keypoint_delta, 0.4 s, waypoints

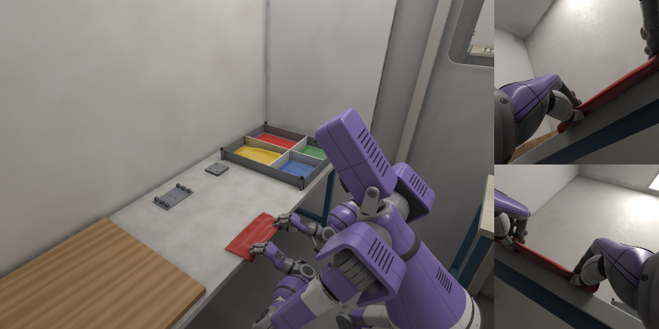R 108 944 1010, -90 38 23, -37 -93 10, 0, tips 13 38 126, 16 53 126, 3 52 126, -13 48 122. L 7 945 875, -82 38 43, 33 92 -18, 0, tips 15 -38 126, 24 -52 126, 3 -52 126, -13 -48 122. Base. Camera 1760, -1 52 85, 100 2 0

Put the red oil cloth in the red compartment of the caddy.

R479448516514525492510527495t504527490i503484494m501491496r500500500 L480446513514527492510530495t502474490i496516494m501507497r500501500 B501500500
